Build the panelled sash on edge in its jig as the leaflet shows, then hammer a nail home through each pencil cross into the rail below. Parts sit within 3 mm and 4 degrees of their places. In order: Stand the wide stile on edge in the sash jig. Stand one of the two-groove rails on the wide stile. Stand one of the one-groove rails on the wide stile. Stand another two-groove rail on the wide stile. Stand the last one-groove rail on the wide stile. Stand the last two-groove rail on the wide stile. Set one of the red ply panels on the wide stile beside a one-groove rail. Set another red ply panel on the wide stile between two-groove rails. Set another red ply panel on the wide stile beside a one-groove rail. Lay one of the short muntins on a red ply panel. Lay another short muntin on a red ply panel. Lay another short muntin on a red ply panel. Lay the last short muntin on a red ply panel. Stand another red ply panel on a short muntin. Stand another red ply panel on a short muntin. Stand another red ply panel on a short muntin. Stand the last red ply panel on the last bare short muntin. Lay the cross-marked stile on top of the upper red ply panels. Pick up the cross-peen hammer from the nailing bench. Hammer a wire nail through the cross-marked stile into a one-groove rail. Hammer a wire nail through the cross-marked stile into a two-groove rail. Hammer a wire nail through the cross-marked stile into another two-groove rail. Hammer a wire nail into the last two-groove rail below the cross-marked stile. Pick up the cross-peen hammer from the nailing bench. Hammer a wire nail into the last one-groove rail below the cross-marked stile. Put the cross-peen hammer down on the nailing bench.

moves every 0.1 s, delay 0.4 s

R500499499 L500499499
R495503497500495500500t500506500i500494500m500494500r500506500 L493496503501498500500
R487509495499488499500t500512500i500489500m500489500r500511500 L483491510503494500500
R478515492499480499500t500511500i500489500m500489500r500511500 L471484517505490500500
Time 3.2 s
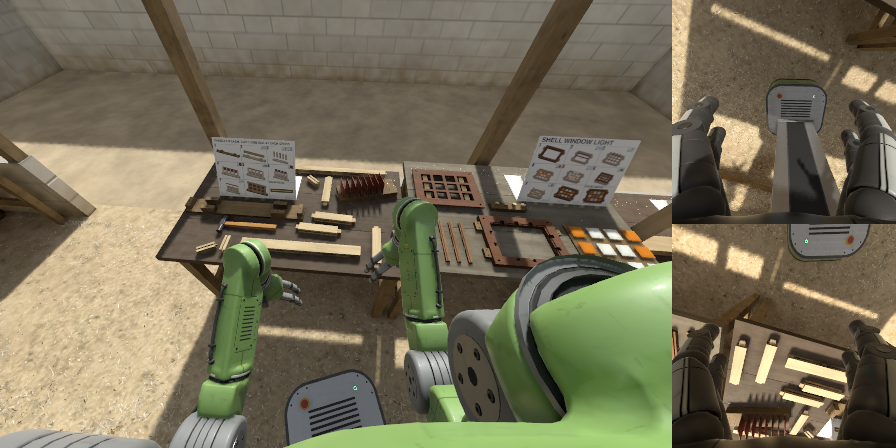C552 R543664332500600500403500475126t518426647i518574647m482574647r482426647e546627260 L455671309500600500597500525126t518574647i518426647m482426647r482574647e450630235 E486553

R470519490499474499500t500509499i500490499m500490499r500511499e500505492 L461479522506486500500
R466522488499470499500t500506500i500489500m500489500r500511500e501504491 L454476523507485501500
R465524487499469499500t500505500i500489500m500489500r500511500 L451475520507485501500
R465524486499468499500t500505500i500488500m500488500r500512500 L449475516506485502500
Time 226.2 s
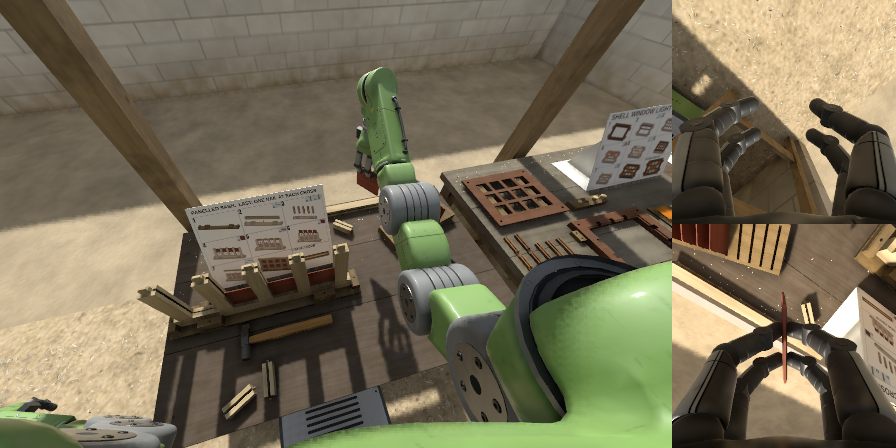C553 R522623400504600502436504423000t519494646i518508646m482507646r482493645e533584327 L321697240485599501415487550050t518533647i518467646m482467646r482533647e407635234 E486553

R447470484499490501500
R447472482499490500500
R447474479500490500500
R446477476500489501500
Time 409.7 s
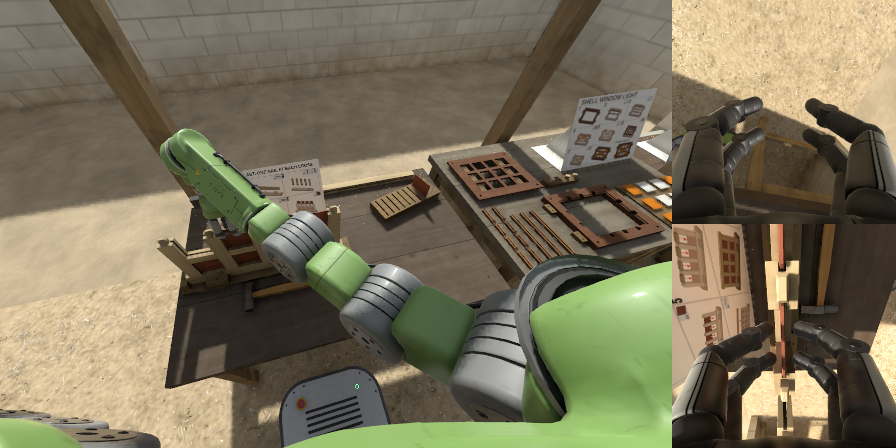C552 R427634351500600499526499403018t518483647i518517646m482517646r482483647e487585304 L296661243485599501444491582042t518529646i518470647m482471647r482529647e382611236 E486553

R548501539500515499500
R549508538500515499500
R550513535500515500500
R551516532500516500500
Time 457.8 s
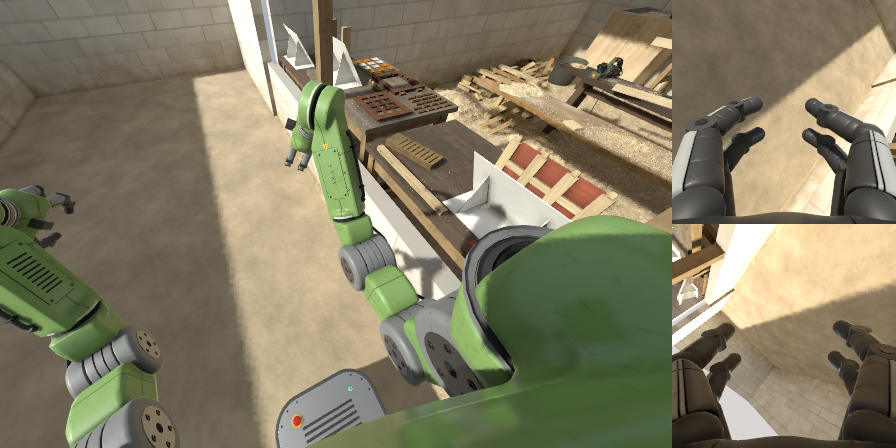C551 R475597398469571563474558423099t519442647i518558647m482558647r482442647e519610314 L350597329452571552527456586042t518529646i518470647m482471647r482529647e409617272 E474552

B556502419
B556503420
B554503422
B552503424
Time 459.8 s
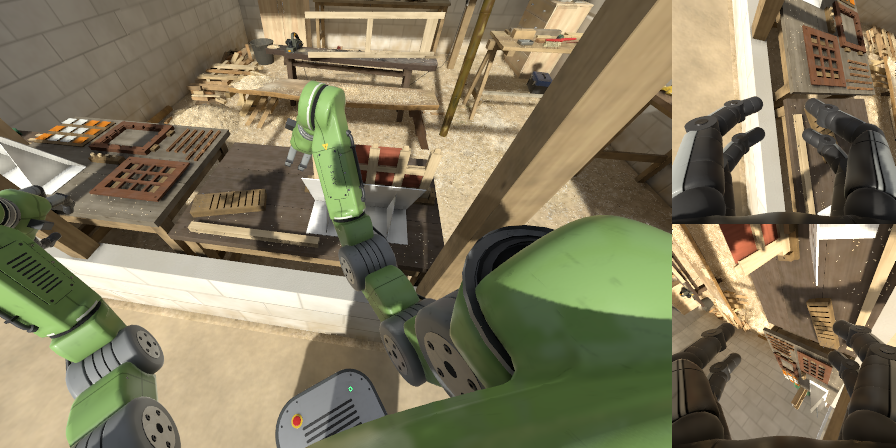C551 R475597398469571563474558423099t519442647i518558647m482558647r482442647e518610313 L350597329452571552527456586042t518529646i518470647m482471647r482529647e409617268 E474552

B508501488
B505500493
hold
hold
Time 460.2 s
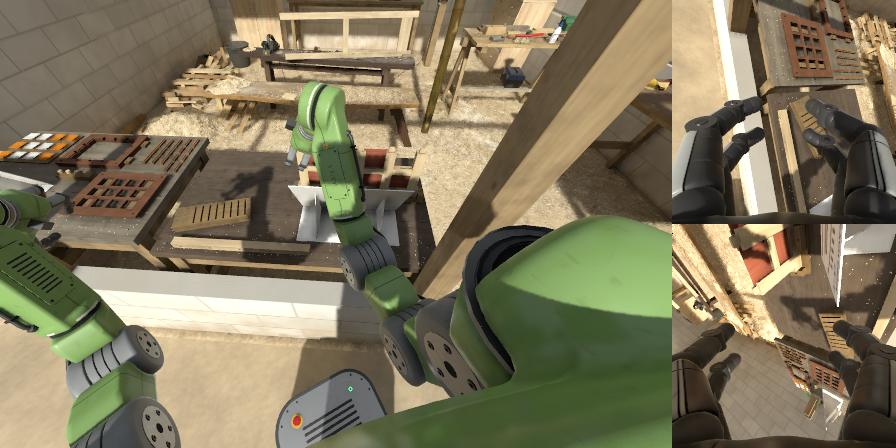C551 R475597398469571563474558423099t519442647i518558647m482558647r482442647e517610312 L350597329452571552527456586042t518529646i518470647m482471647r482529647e409617267 E474552

hold
R511508490496505502500t500496500i500504500m500504500r500496500
R522517481491510504500t500495500i500505500m500505500r500495500
R532526473487516506500
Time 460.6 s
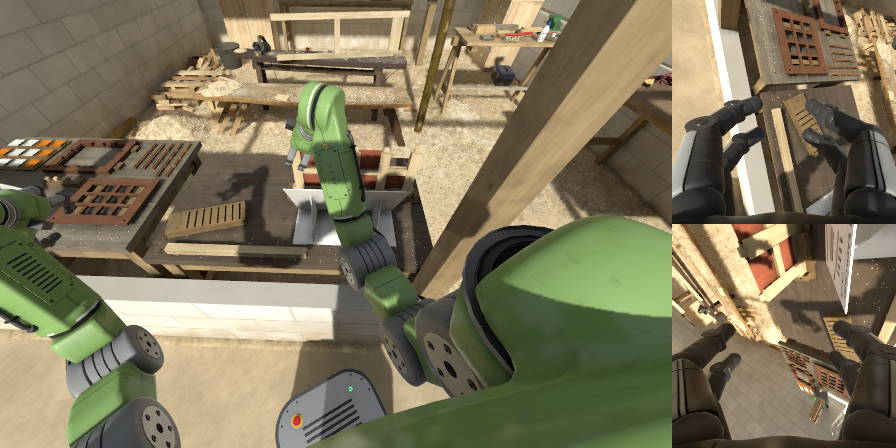C551 R475597398469571563474558423099t519442647i518558647m482558647r482442647e517610312 L350597329452571552527456586042t518529646i518470647m482471647r482529647e409617266 E474552

R538530468484520506500
R542535465482523507500
R542537466482525507500
R540540469482526506500
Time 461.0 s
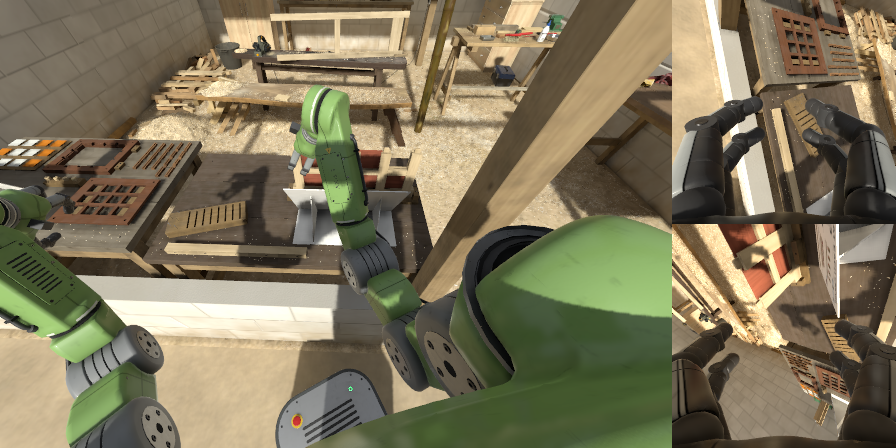C551 R481601393472575561464551421107t519438647i518561647m482561647r482439647e521613308 L350597329452571552527456586042t518529646i518470647m482471647r482529647e409617266 E474552

R537542472482526505500e517505474 Le500500501
R534545475482527505500e516501474 Le500500502
R531547478483528505500e513501477 Le500500502
R528549482483528504500e510506485
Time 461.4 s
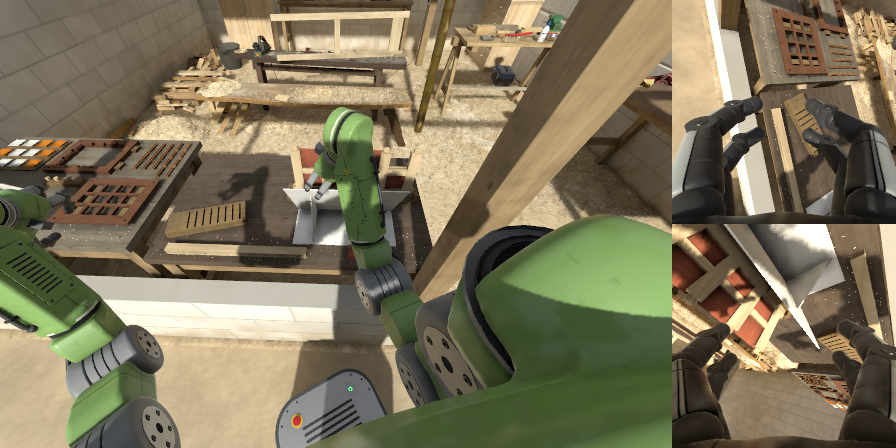C551 R498616380482585549435528429109t519437647i518562647m482562647r482438647e528619298 L350597329452571552527456586042t518529646i518470647m482471647r482529647e409617266 E474552

R524550486484528503500e507510491
R520552491485528502500e504511496
R517553494486529501500e503514502 Le499500500
R514554496486529501500
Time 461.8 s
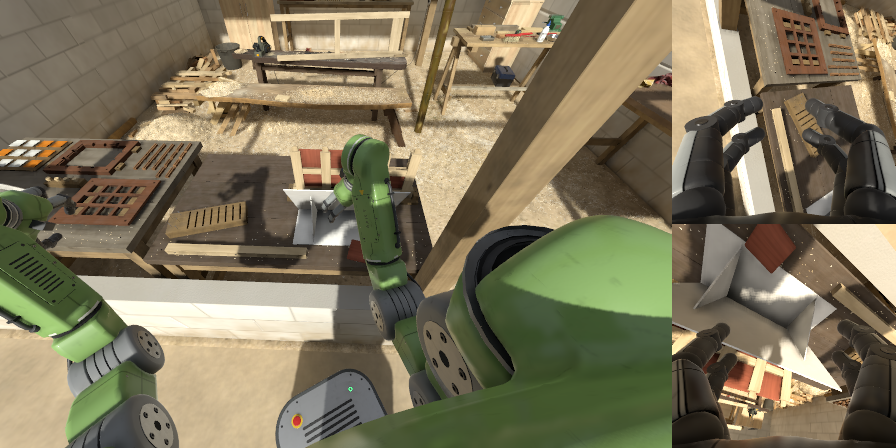C551 R510632371490593535414509450109t519437647i518562647m482562647r482438647e533621290 L350598329452571552527456586042t518529646i518470647m482471647r482529647e409618267 E474552

R512554499487528501500
R509555505490523500500
R506554511493517499500
R504544514496509500500
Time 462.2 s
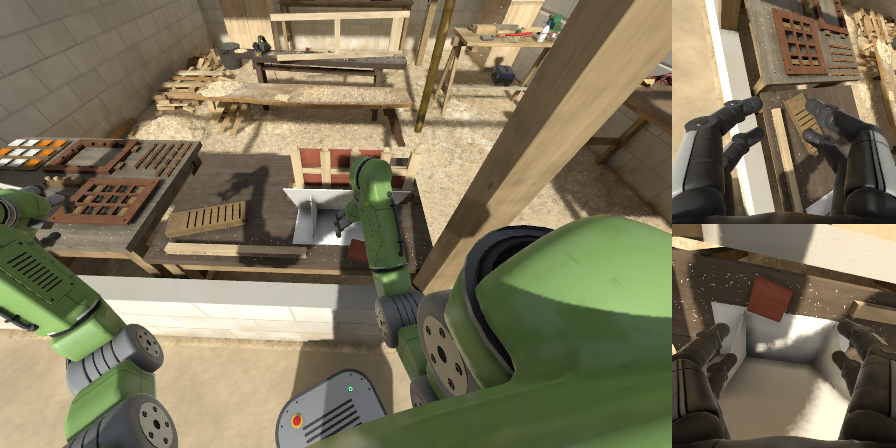C551 R519652366497599516401499488109t519437647i518562647m482562647r482438647e535625288 L350597330452571552527456586042t518529646i518470647m482471647r482529647e409617267 E474552

R502531514
R500516508
R500505503
hold
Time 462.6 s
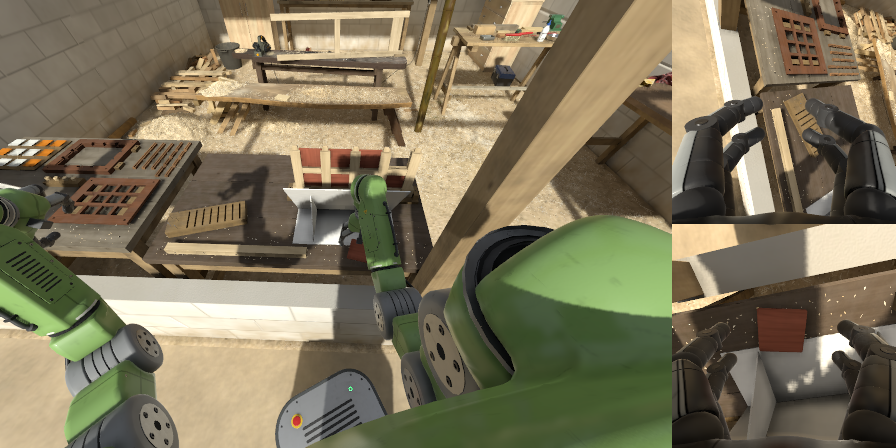C551 R522677368500600500403500524109t519437647i518562647m482562647r482438647e535633295 L350597329452571552527456586042t518529646i518470647m482471647r482529647e409617267 E474552

hold
R500500499501500500500
hold
R501506500t500502500r500501500
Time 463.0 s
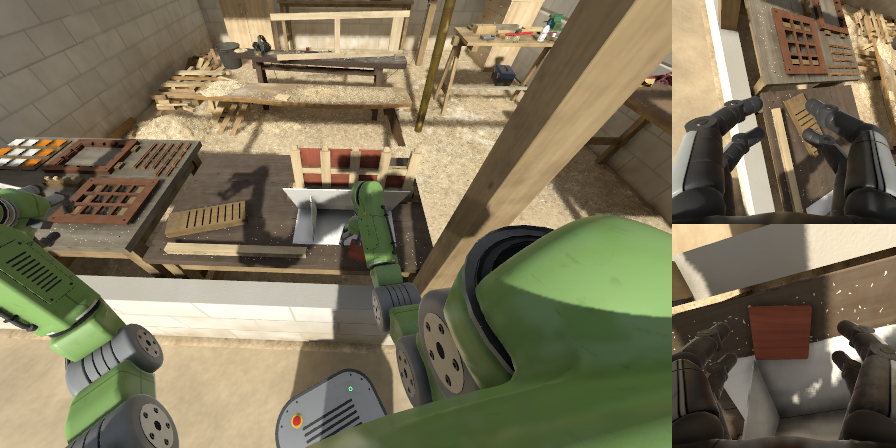C551 R523683371500600499403500524109t519437647i518562647m482562647r482438647e535634297 L350597329452571552527456586042t518529646i518470647m482471647r482529647e409617267 E474552

R503518502t500508500i500490501m500491501r500510501
R504525502t500503500i500499500m500499500r500502500
R505526502t500504500i500494501m500494501r500507501
R504522501501501500500t500512501i500483501m500483501r500518501
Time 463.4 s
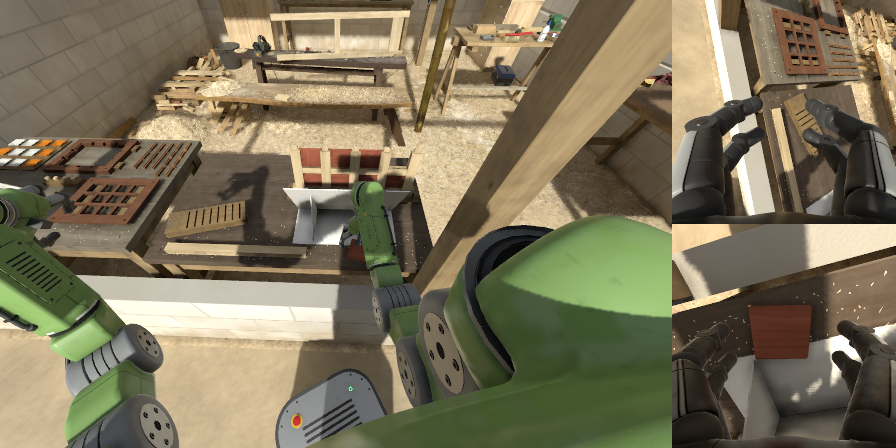C551 R523683371500600500403500525109t519438647i518562647m482562647r482438647e535634296 L350597329452571552527456586042t518529646i518470647m482471647r482529647e409617267 E474552

R502517500t500499500i500498500m500498500r500502500
R501513499t500494499i500506498m500506498r500493498
R500512500i500511498m500511498r500488498
R500510499t500497499r500493499
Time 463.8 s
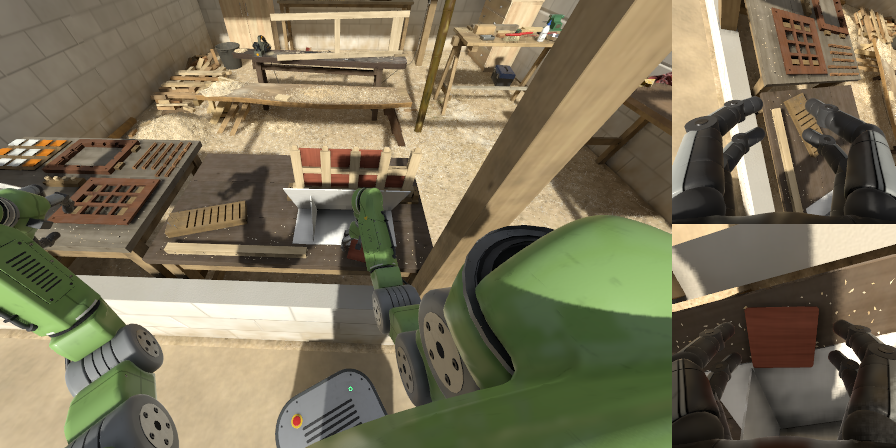C551 R524693372500600500403500525097t519443647i518557648m482557648r482444648e536636296 L350597329452571552527456586042t518529646i518470647m482471647r482529647e409617267 E474552

R500505499
hold
Rr500499500
hold
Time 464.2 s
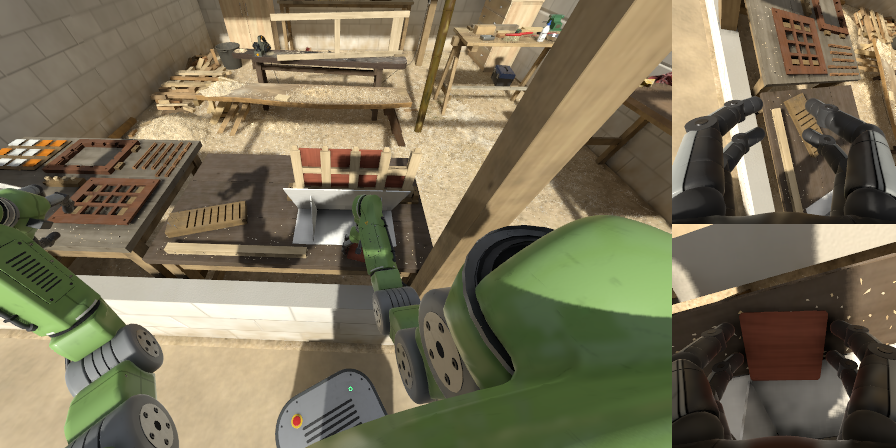C551 R524698373500600500403500525101t519441647i518558647m482558647r482443646e536637296 L350597329452571552527456586042t518529646i518470647m482471647r482529647e409617267 E474552

hold
hold
R500502499r500499500
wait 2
Rt500505500i500494500m500495500r500505500
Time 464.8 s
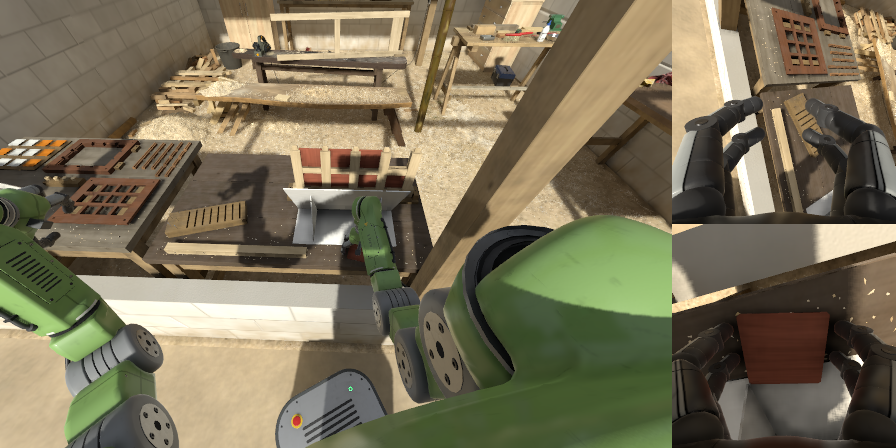C551 R524699373500600501403500525102t519441646i518559646m482559646r482441646e536638296 L350597329452571552527456586042t518529646i518470647m482471647r482529647e409617267 E474552

hold
Rm500495500r500506500
Rt500502500i500495500m500495500r500506500
hold
Rt500502500
Rt500502501i500492501m500493501r500508501
Rt500505501i500489501m500489501r500512501
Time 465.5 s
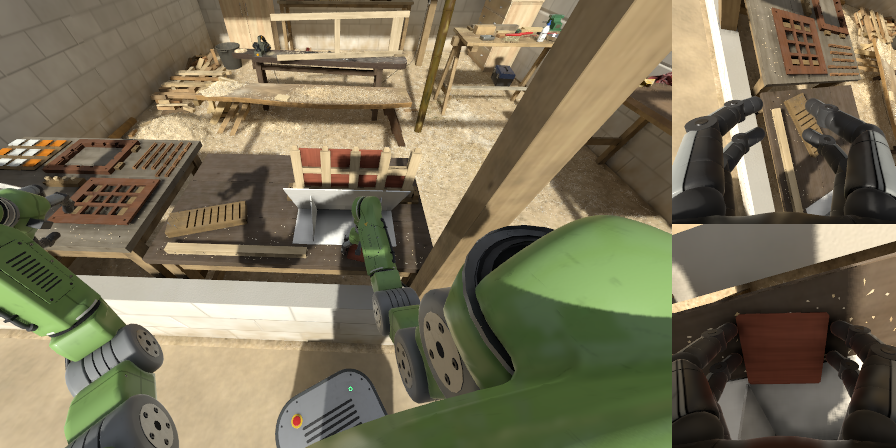C551 R524699373500600501403500525091t519446646i518553646m482553646r482446646e536638296 L350597329452571552527456586042t518529646i518470647m482471647r482529647e409617267 E474552

R500502496500498500500t500505501i500488501m500488501r500512501
R500503491500496500500t500505500i500490500m500490500
R500503487500495500500t500505500i500492500
R500505484499494499500t500503500i500496500
R500505484499494499500t500505500i500491500m500490500r500511500
R500506484499493500500t500503500i500494500m500493500r500507500
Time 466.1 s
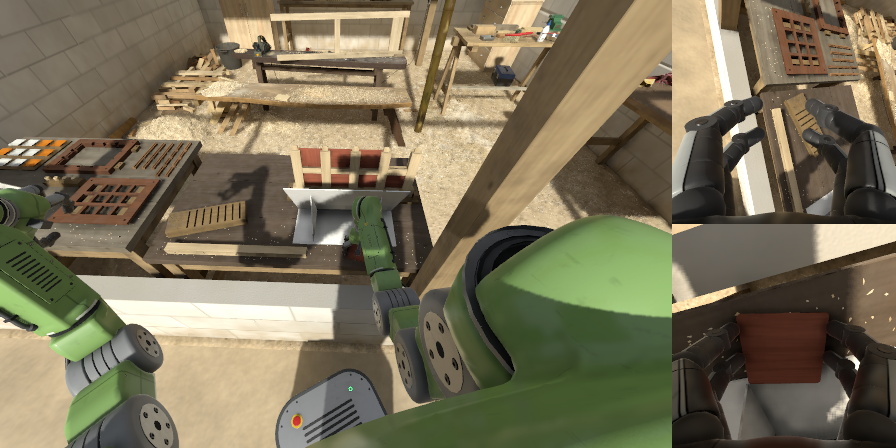C551 R524698372500600501403500524084t519448647i518548647m482550647r482448646e536638295 L350597329452571552527456586042t518529646i518470647m482471647r482529647e409617267 E474552

R501506484499493500500t500501500i500497500m500496500r500504500
R500506483499494500500t500498500i500498500m500498500r500503500
R500506483499494500500i500499500m500499500r500502500
R500505484499494500500t500498500i500501500m500500501r500501500
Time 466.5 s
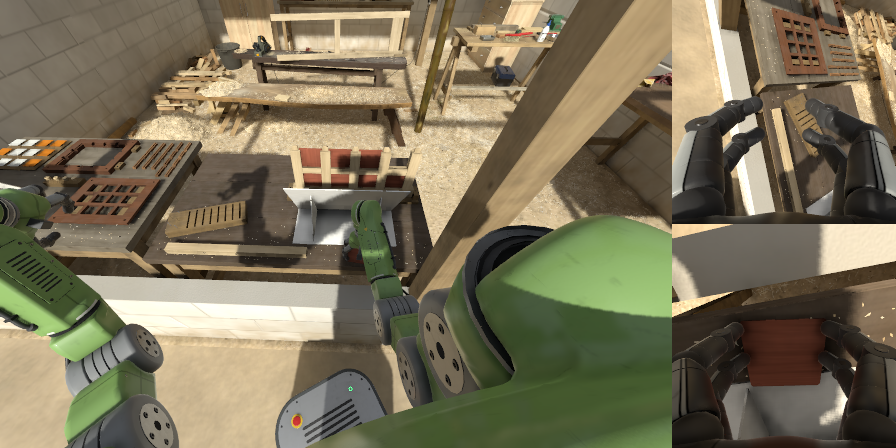C551 R524698367500600502401500516075t519453647i518544647m482545646r482454647e536639290 L350597330452571552527456586042t518529646i518470647m482471647r482529647e409617267 E474552

R500505487499495500500t500498500m500501500
Ri500505501m500504501r500497501
Rt500498500i500507500m500506500r500495500
R500501500500500500500t500498500m500507500r500494500
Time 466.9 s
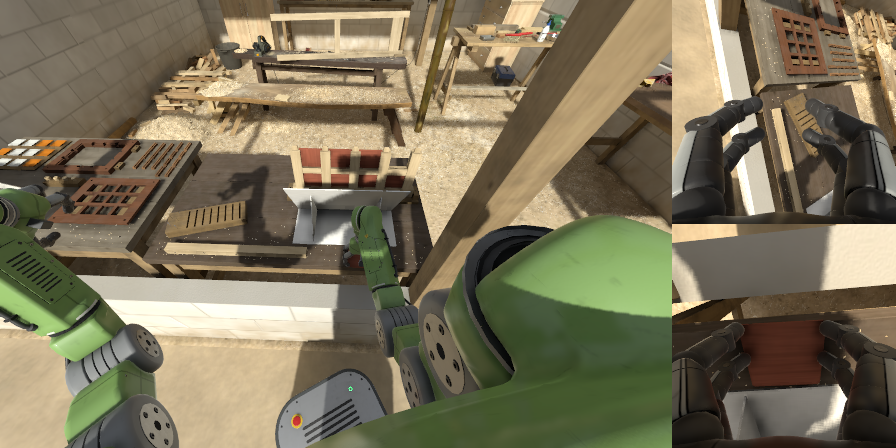C551 R524698362500600502400500507077t519451647i518544646m482545646r482454646e537640284 L350597330452571552527456586042t518529646i518470647m482471647r482529647e409617267 E474552

Rr500495500
R501500500
Rm500499500r500499500
Rr500501500
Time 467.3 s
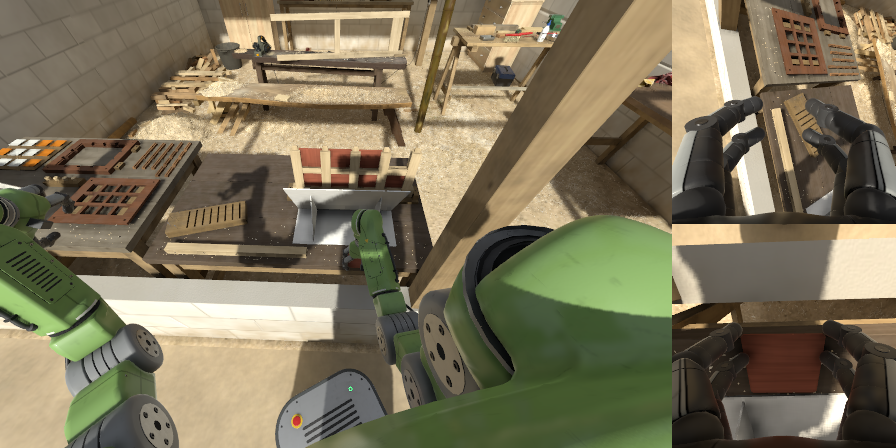C551 R524698359500600501400500504084t519449647i518549647m482550647r482450646e537641283 L350597330452571552527456586042t518529646i518470647m482471647r482529647e409617267 E474552

Ri500501500m500499500
R501501504t500495500i500506500m500504500r500496500
R501501510499501500500m500505500
R502501515
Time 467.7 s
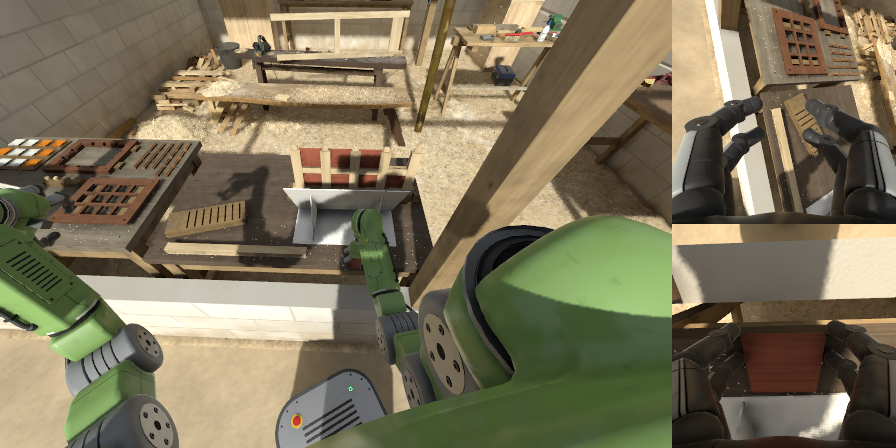C551 R524698360500600502400500504087t519448647i518551646m482552647r482447646e537640283 L350596330452571552527456586042t518529646i518470647m482471647r482529647e409617267 E474552

R502500516499501500500
R502501514
R501502511
R501502507
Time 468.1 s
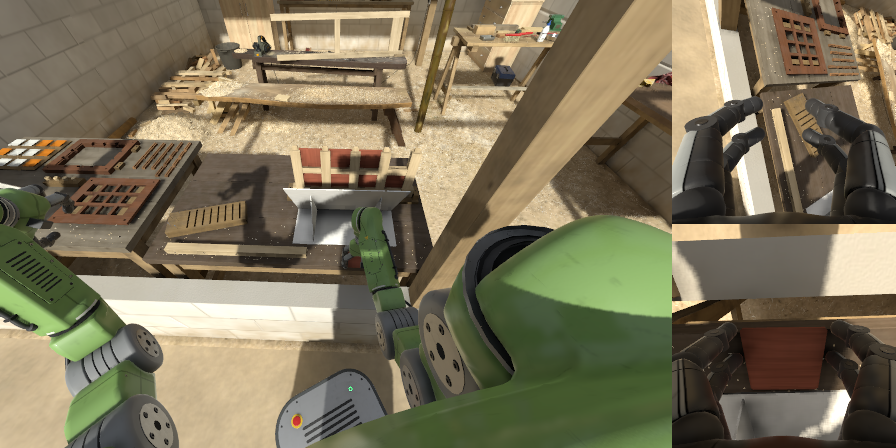C551 R524698363500600501400500505097t519444647i518556646m482556647r482443647e537640287 L350596330452571552527456586042t518529646i518470647m482471647r482529647e409617267 E474552

hold
hold
Rm500499500
Rt500502499i500498500m500498500r500502500
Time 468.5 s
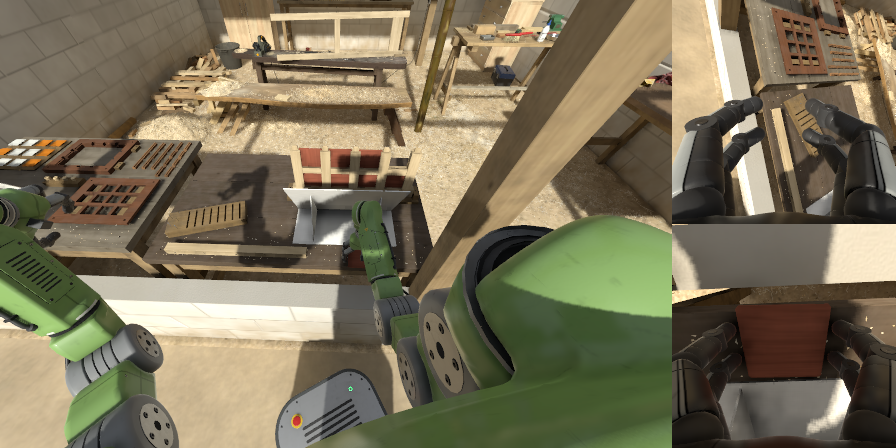C551 R524699368500600500400500505098t519443647i518557646m482557646r482443646e536638292 L350596329452571552527456586042t518529646i518470647m482471647r482529647e409617267 E474552

Rt500505500i500494500m500495500r500505500
Rm500494500
Ri500494500m500494500r500506500
Ri500495500m500494500r500505500
Rt500501500
Rt500502500i500499501
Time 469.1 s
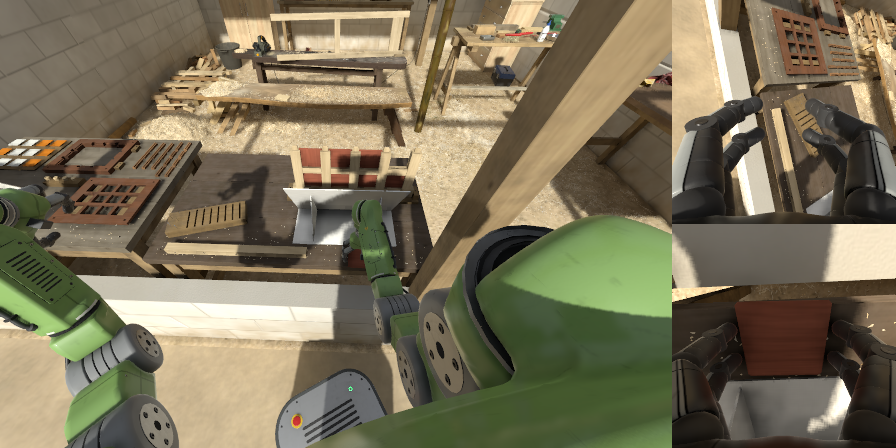C551 R524699368500600500400500505092t519447647i518555646m482555646r482445646e536638292 L350597330452571552527456586042t518529646i518470647m482471647r482529647e409617267 E474552

Rt500501500i500495501m500496501r500504501
Rt500505501i500488501m500489501r500511501
R501502496t500505500i500487500m500489500r500511500
R501502492t500506500m500489500r500511500
R500504488t500506500
R500504487499499500500t500506500i500489500m500489500r500511500
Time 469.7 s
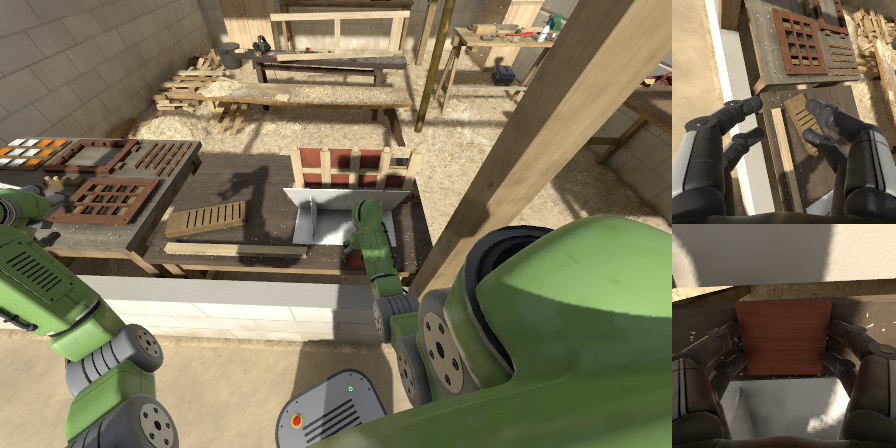C551 R524698369500600500400500505085t519449647i518550647m482550647r482450647e536638292 L350597329452571552527456586042t518529646i518470647m482471647r482529647e409617267 E474552

R500504486t500506499i500488499m500488499r500513499
R500505486500499500500
R500505489t500501500i500493500m500493500r500509500
Rt500499501i500496500m500496500r500507500
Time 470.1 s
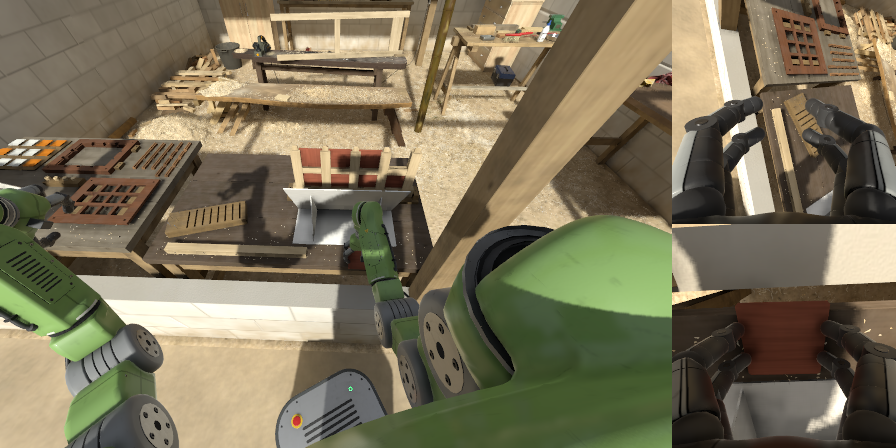C551 R524698366500600500400500505075t519454647i518545646m482545647r482454647e536639289 L350597330452571552527456586042t518529646i518470647m482471647r482529647e409617267 E474552

Rt500498501i500497500m500497500r500506500
Rt500497500i500499500m500499500r500505500
R500504497t500498500i500498500m500498500
R500497497t500508500i500484499m500484499r500519499
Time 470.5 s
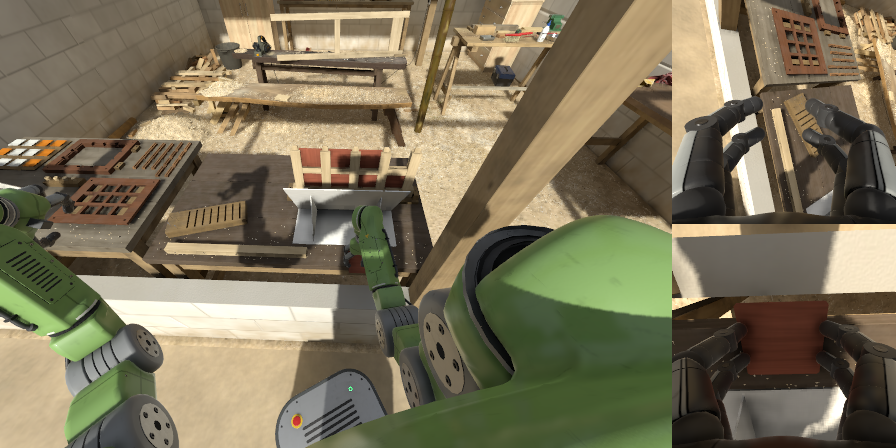C551 R524698363500600501400500504073t518455646i518543646m482544646r482453647e537640286 L350597330452571552527456586042t518529646i518470647m482471647r482529647e409617267 E474552

R500486498t500514499i500477497m500477497r500526497
R500476499502499499500t500514498i500476496m500476496r500528496
R500473498503497498500t500519497i500474494m500473494r500531493
R500478493506493494500t500519496i500478494m500478494r500523493
R500504499500501500500t500498502i500505504m500505504r500495504
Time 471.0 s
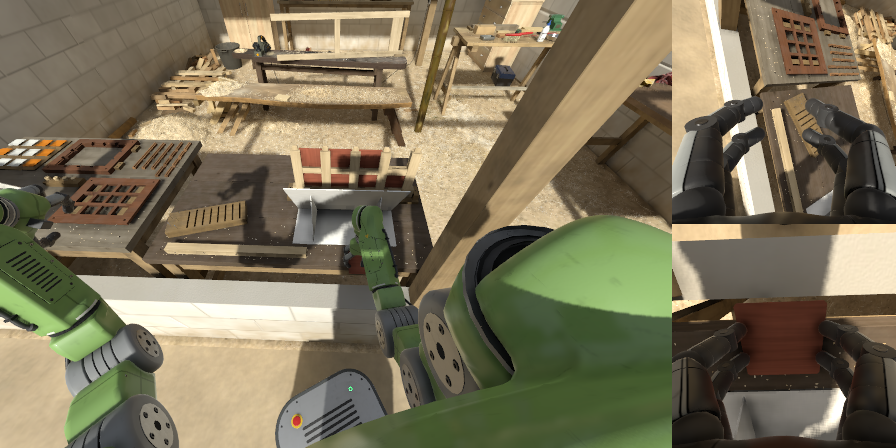C551 R524696362500600500400500504059t518461647i518535646m482536646r482460647e537639286 L350597329452571552527456586042t518529646i518470647m482471647r482529647e409617267 E474552

R500513502497504503500t500497503i500509506m500509506r500491506
R501509503t500499503
Rt500504500m500503501
Ri500497499m500497499r500503499
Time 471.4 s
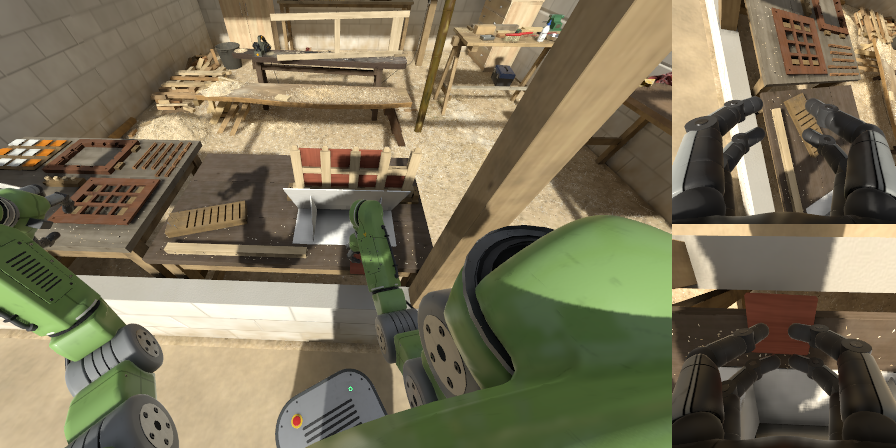C551 R524689361504600505400504500015t518479644i518510641m482511642r482489641e537639284 L350596330452571552527456586042t518529646i518470647m482471647r482529647e409617267 E474552

Rt500502500i500501500m500501500r500499500
R500497495504496496500i500501500m500501500r500499500
R500493491508491491500
R499488485513486486500
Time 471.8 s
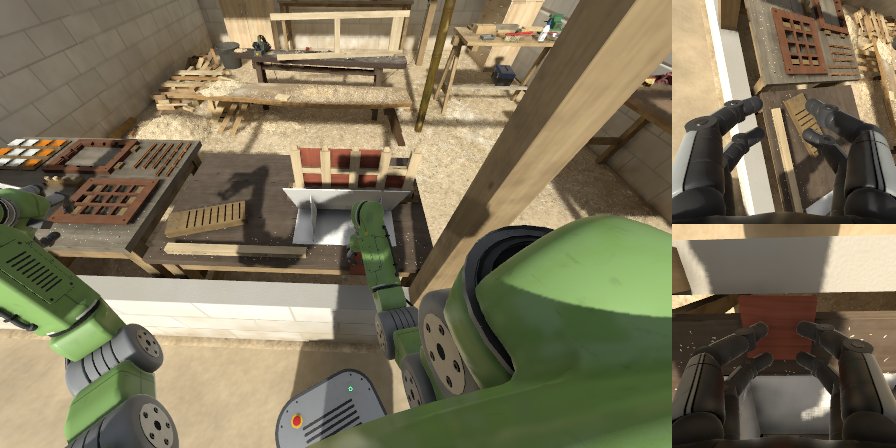C551 R524691361501600503400501503027t518478646i518520647m482520646r482480646e537639285 L350597329452571552527456586042t518529646i518470647m482471647r482529647e409617267 E474552

R499486482516484483500
R499488480517482481500
R499491481518482480500
R499496481518482480500
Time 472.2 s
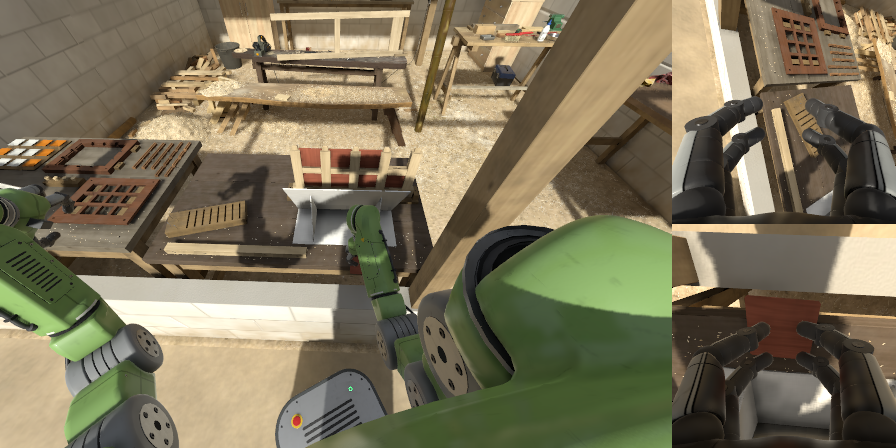C551 R524688358512598514401513492026t518479647i518521646m482521646r482479646e537640277 L350597329452571552527456586042t518529646i518470647m482471647r482529647e409617266 E474552

R499500481518481480500
R500504481518481480500
R500507481518481481500
R500510482518481481500
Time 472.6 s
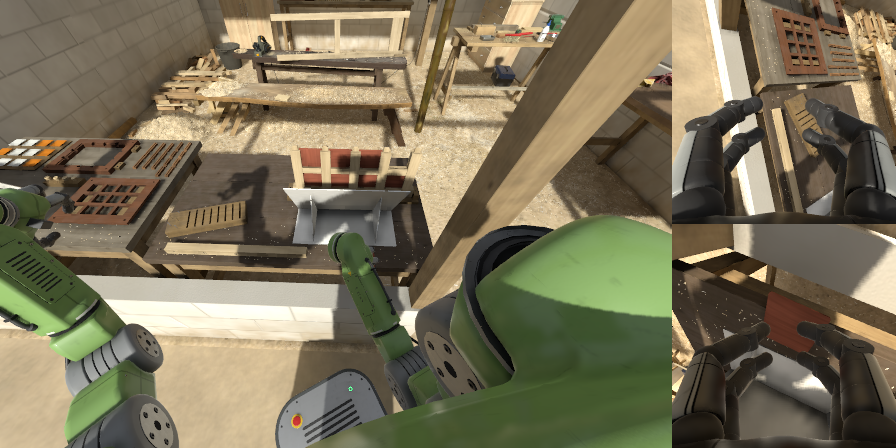C551 R524683352530585542413543475026t518479647i518521646m482521646r482479646e543641260 L350597330452571552527456586042t518529646i518470647m482471647r482529647e409617267 E474552

R500512482518481481500
R500515484518481481500
R500517485518481481500
R501521487519481480500
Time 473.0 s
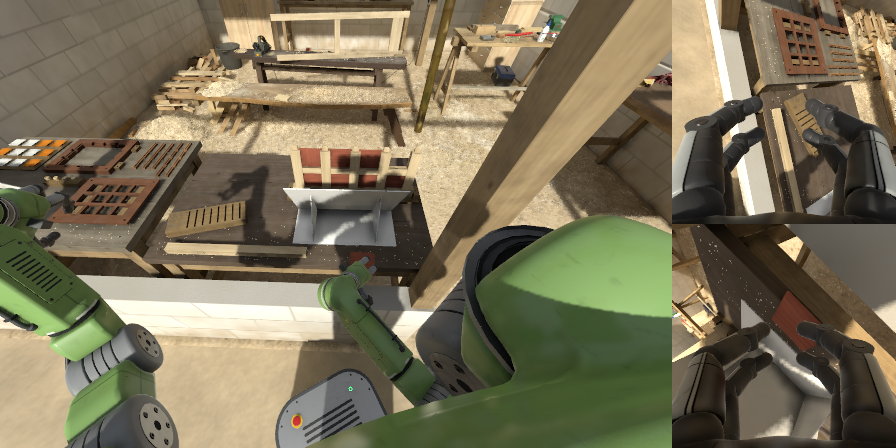C551 R524684346536562570437571469026t518479647i518521646m482521646r482479646e557641249 L350596330452571552527456586042t518529646i518470647m482471647r482529647e409617267 E474552

R502523490518481481500
R502526493517482481500
R503527495517483482500
R502523496514486485500
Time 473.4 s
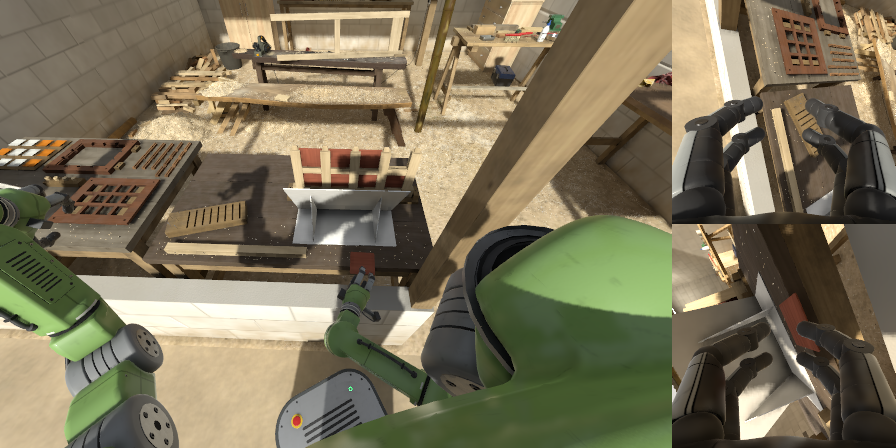C551 R524690340527532591467592478026t518479647i518521646m482521646r482479646e569640249 L350596330452571552527456586042t518529646i518470647m482471647r482529647e409617267 E474552

R501518497510489489500
R500510498505493494500
hold
R501501499
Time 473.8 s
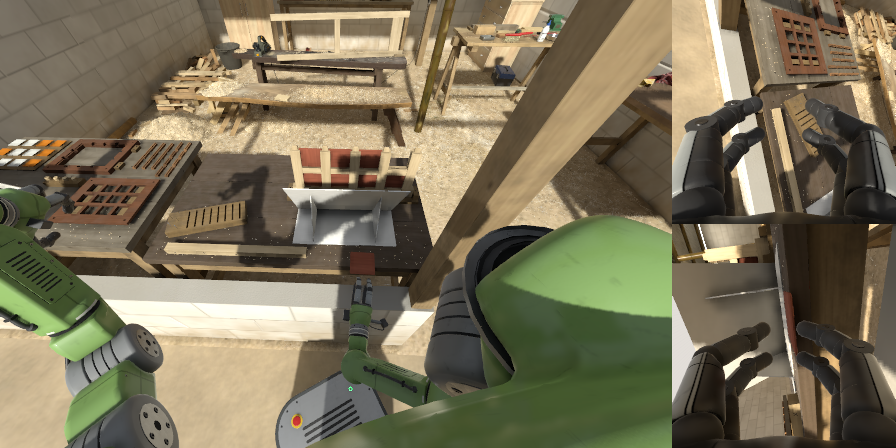C551 R524699338509505599495600496026t518479647i518521646m482521646r482479646e567642251 L350596330452571552527456586042t518529646i518470647m482471647r482529647e409617267 E474552

hold
R501501501
R502501508500501500500
R503501517501502500500
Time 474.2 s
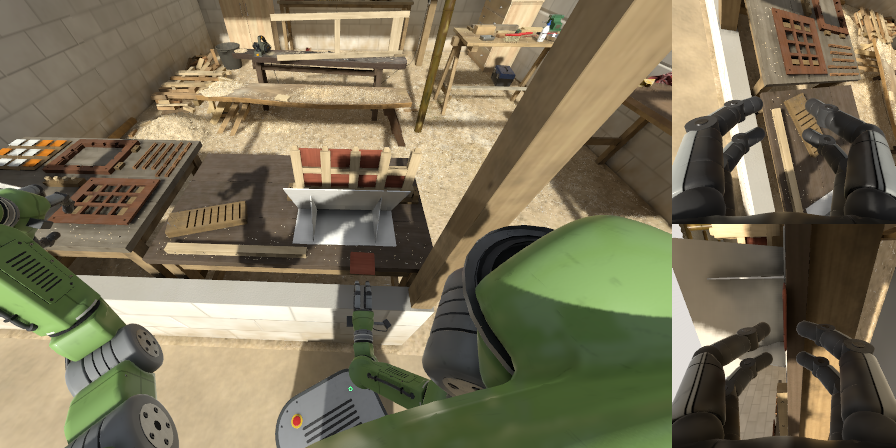C551 R524701338503500600500600500026t518479647i518521646m482521646r482479646e566643250 L350596330452571552527456586042t518529646i518470647m482471647r482529647e409617267 E474552

R503501522501503500500
R503502522
R503502519
R502502515499501500500
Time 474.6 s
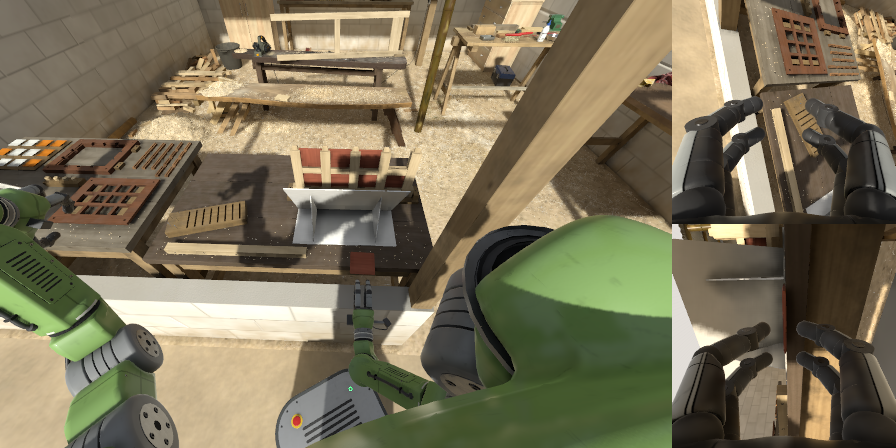C551 R525701341504500600500600500026t518479647i518521646m482521646r482479646e562644248 L350596330452571552527456586042t518529646i518470647m482471647r482529647e409617267 E474552

R501500513
R501500512
R502501508
hold
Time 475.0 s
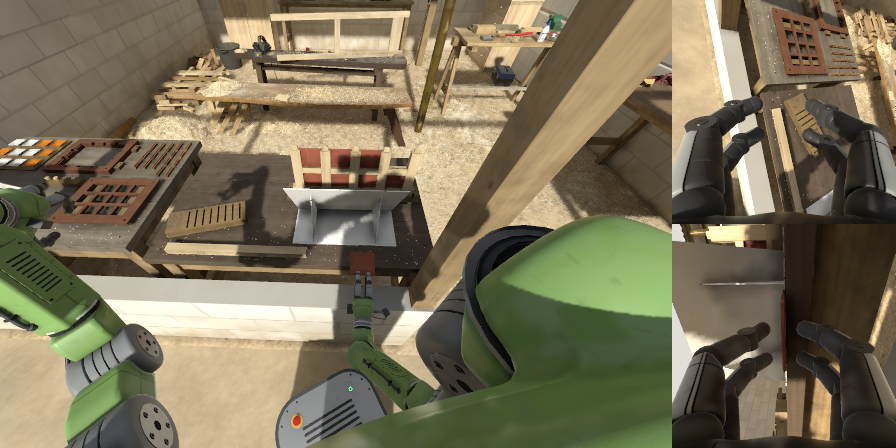C551 R526702349507500600500600500026t518479647i518521646m482521646r482479646e555645247 L350597330452571552527456586042t518529646i518470647m482471647r482529647e409617267 E474552

hold
hold
Rt500505500i500495500m500495500r500504500
hold
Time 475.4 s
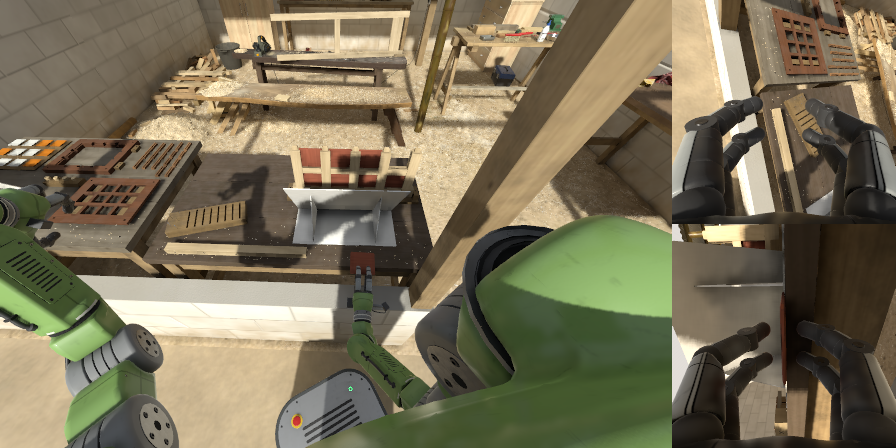C551 R526702353507500600500600500026t518479647i518521646m482521646r482479646e553646248 L350597330452571552527456586042t518529646i518470647m482471647r482529647e409617267 E474552

Rt500505500i500495500r500504500
Rt500505500i500495500m500495500r500504500
Rt500505500i500495500m500495500r500504500
Rt500505500i500495500m500495500r500504500
Rt500505500i500495500m500495500r500504500
Rt500505500i500495500m500495500r500504500
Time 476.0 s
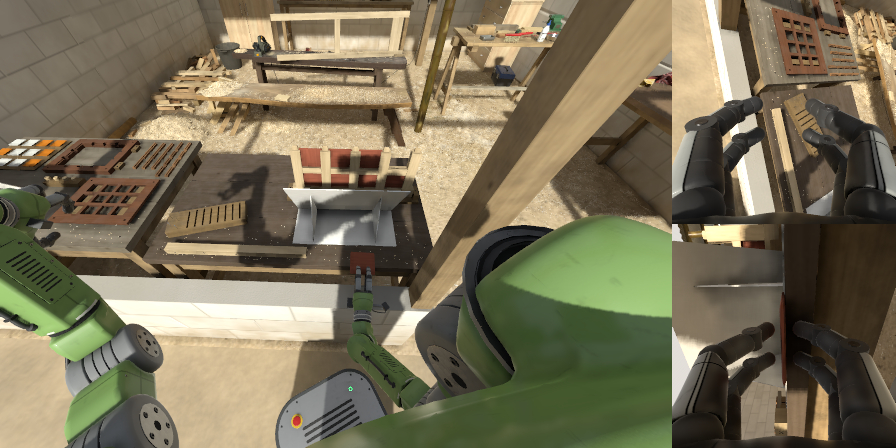C551 R526702353507500600500600500016t518485647i518516647m482517646r482483646e553646248 L350597330452571552527456586042t518529646i518470647m482471647r482529647e409617267 E474552

Rt500505500i500495500m500495500r500505500
Rt500500499i500499500m500495500r500505500
Rt500500499m500500499r500505500
Rt500505498i500494498m500495498r500503499
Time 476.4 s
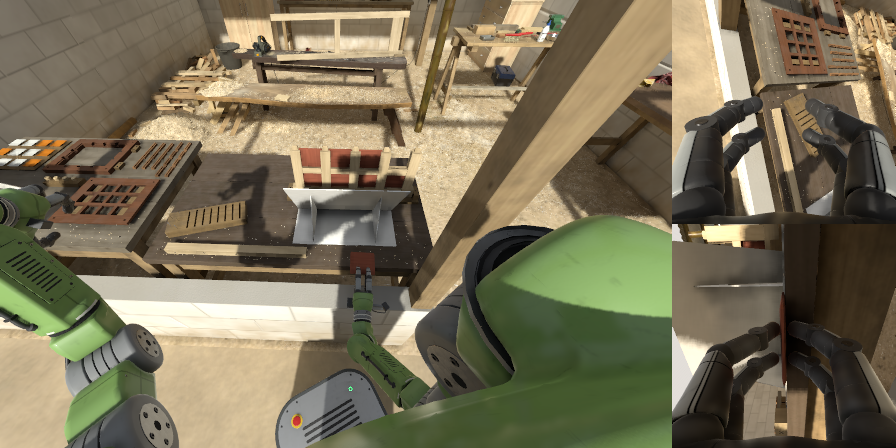C551 R526702353507500600500600500004t518491647i518510647m482511647r482488646e553646248 L350597330452571552527456586042t518529646i518470647m482471647r482529647e409617267 E474552

Rt500511496i500486494m500487494r500510495
Rt500515494i500479490m500479490r500518491
Rt500517492i500477488m500478488r500520489
Rt500516492m500479489
